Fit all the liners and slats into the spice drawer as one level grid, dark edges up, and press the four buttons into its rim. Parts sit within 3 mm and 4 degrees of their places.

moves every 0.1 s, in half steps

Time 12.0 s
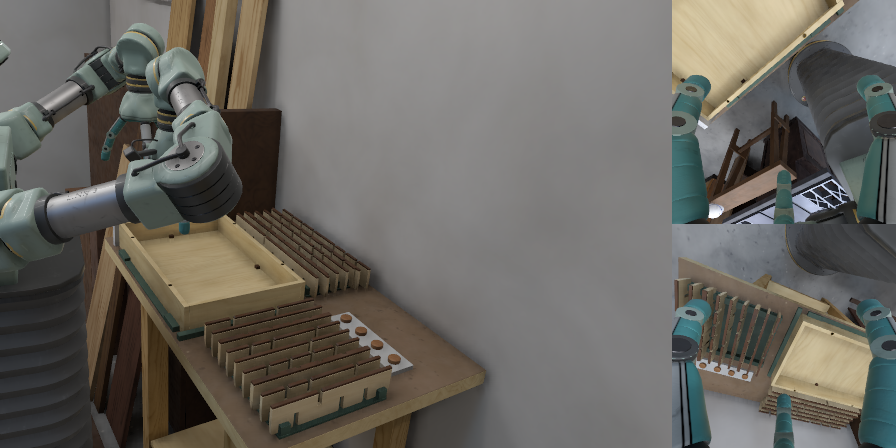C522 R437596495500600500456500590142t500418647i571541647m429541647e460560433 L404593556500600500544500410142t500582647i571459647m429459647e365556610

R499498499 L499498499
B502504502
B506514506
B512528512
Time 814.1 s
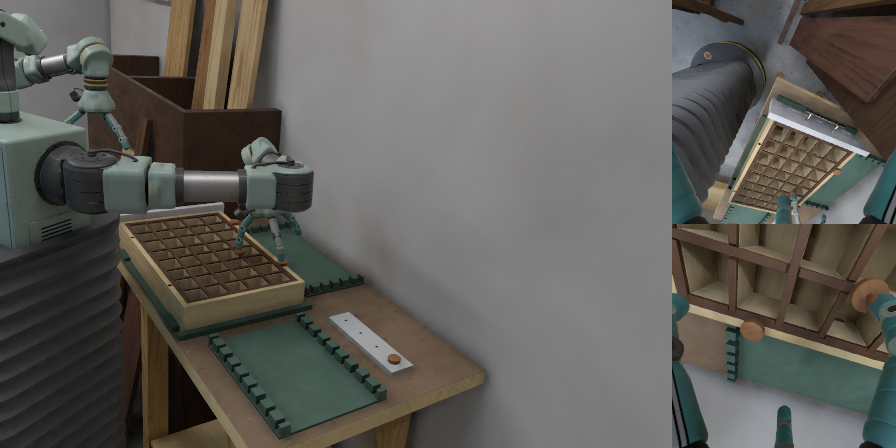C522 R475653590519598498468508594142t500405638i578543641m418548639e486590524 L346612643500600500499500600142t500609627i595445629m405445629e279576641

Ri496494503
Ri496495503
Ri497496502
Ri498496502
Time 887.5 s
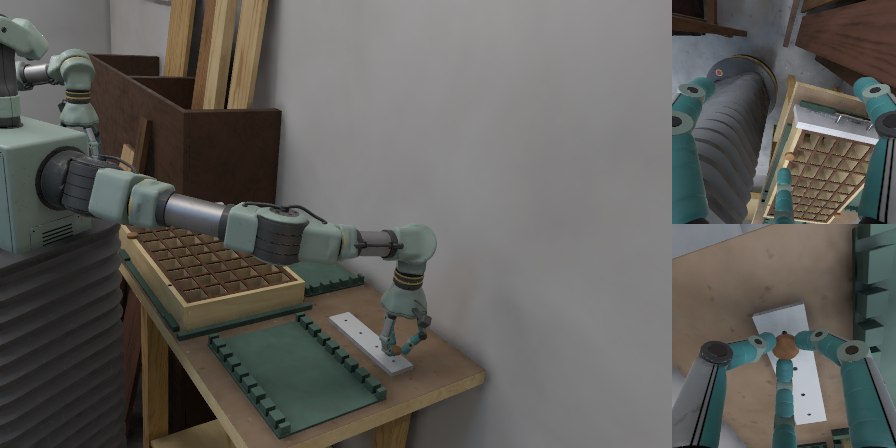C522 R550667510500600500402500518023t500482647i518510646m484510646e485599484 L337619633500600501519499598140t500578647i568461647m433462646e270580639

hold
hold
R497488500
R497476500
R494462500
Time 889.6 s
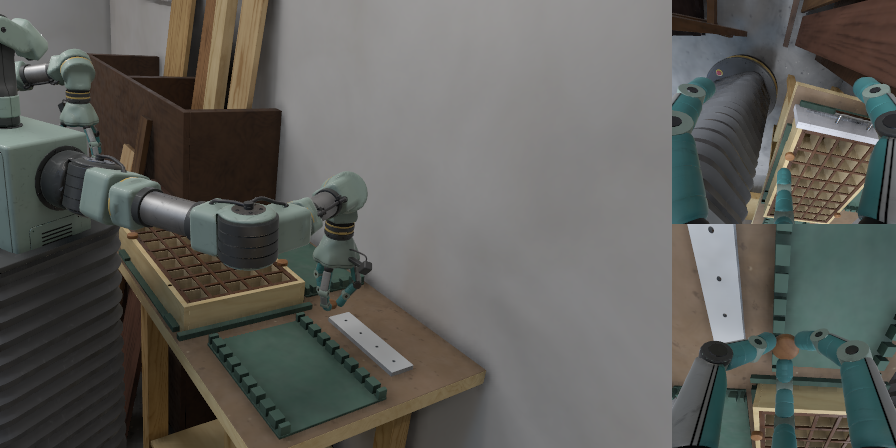C522 R512647518500600500401500484022t500482647i518510646m484510646e475590458 L337619633500600501519499598140t500578647i568461647m433462646e270580639

R428494510501484501500e490502484
R428494510500486500500
R426496511500486500500
R425498513500486500500
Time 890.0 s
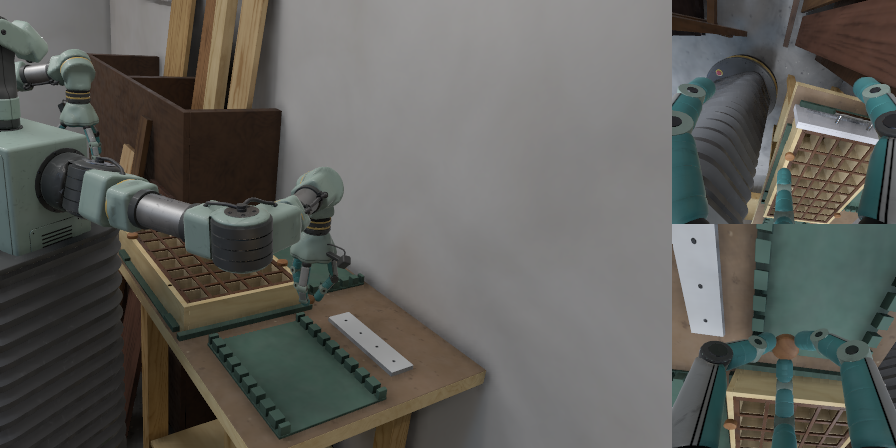C522 R500647520501600500403500476022t500482647i518510646m484510646e473590455 L337619633500600501519499598140t500578647i568461647m433462646e270580639

R425500513501486501500
R425500513501486501500
R428496513501486501500
R428494513500486500500m511492494
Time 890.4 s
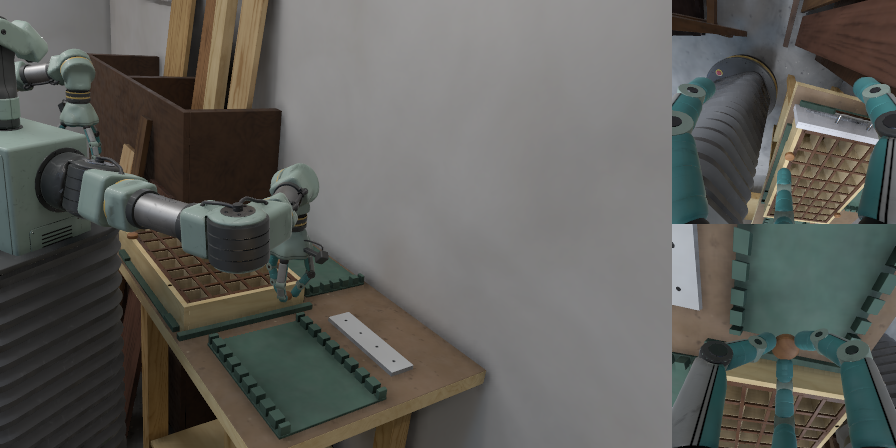C522 R490647522500600500405500469022t500482647i518510646m484510646e472589454 L337619633500600501519499598140t500578647i568461647m433462646e270580639

R428494513500486500500
R432496511499488501500
R441498509499488501500
R453498507e507510510
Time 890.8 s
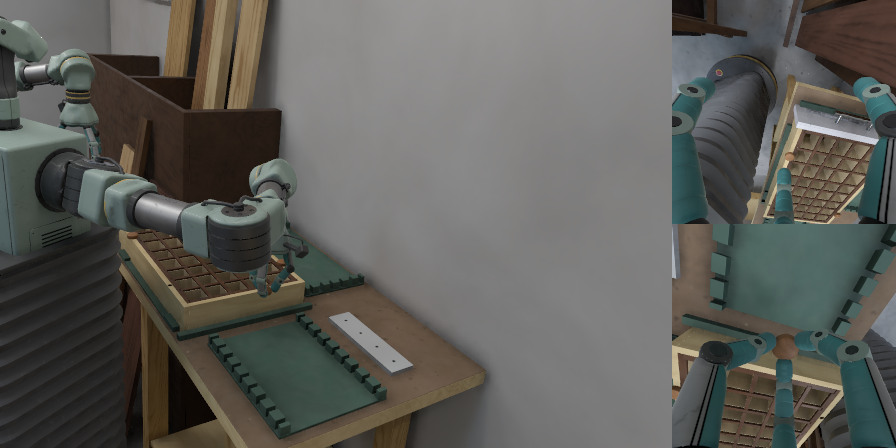C522 R477647524500600500408500461022t500482647i518510646m483510646e472589454 L337619633500600501519499598140t500578647i568461647m433462646e270580639

R463498506500492500500
hold
R487496501
R494496500501500501500
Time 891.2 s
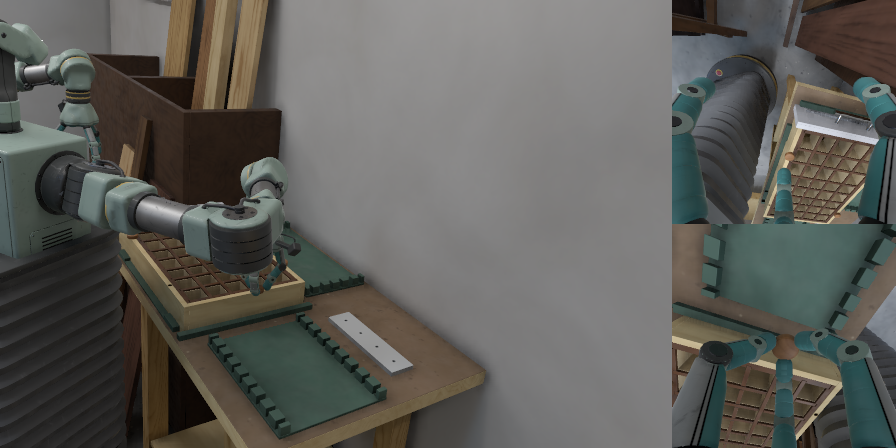C522 R474647525500600500409500459022t500482647i518510646m483510646e473590455 L337619634500600501519499598140t500578647i568461647m433462646e270580639

hold
hold
hold
R499498501
R499498504 B500500498
